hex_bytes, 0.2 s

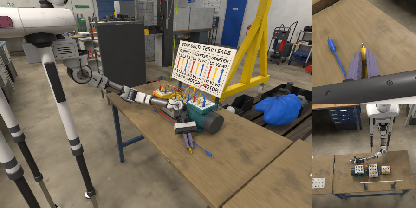R 165 591 653, 14 56 -81, -98 0 -17, 11. Base. Camera 610, 0 47 88, 100 1 0

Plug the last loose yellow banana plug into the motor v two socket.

8418017D4800800800FEE800800800
